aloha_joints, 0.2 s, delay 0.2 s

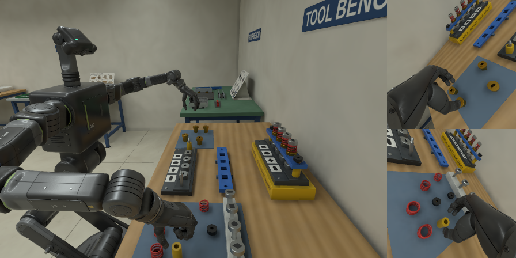R joints 78 76 -80 82 110 -55 -41, 494 -448 911, 0 0 -100, 78 62 0, 40, tips 15 19 124, 24 74 125, 6 74 125, -10 40 66, -22 39 60. L joints 86 85 -71 105 90 -64 4, 456 417 1023, 0 0 -100, -96 29 -1, 45, tips 15 -17 125, 24 -77 126, 6 -77 125, -10 -40 66, -21 -39 59. Torso joints 280. Base. Camera 591 -853 1359, -9 93 -35, 100 8 -4
[1.496, 1.478, -1.248, 1.832, 1.574, -1.116, 0.063, 0.47, 0.015, -0.017, 0.125, 0.024, -0.077, 0.126, 0.006, -0.077, 0.125, -0.010, -0.040, 0.066, -0.021, -0.039, 0.059, 1.354, 1.327, -1.397, 1.435, 1.924, -0.951, -0.711, 0.42, 0.015, 0.019, 0.124, 0.024, 0.074, 0.125, 0.006, 0.074, 0.125, -0.010, 0.040, 0.066, -0.022, 0.039, 0.060, 0.280, 0.000, 0.000, 0.000]

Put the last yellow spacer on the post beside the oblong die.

[1.496, 1.478, -1.248, 1.832, 1.574, -1.116, 0.062, 0.48, 0.015, -0.017, 0.125, 0.024, -0.077, 0.126, 0.006, -0.077, 0.125, -0.010, -0.040, 0.066, -0.021, -0.040, 0.059, 1.296, 1.318, -1.406, 1.423, 1.940, -0.891, -0.748, 0.41, 0.015, 0.019, 0.124, 0.024, 0.074, 0.125, 0.006, 0.074, 0.125, -0.010, 0.040, 0.065, -0.022, 0.039, 0.060, 0.280, 0.000, 0.000, 0.000]
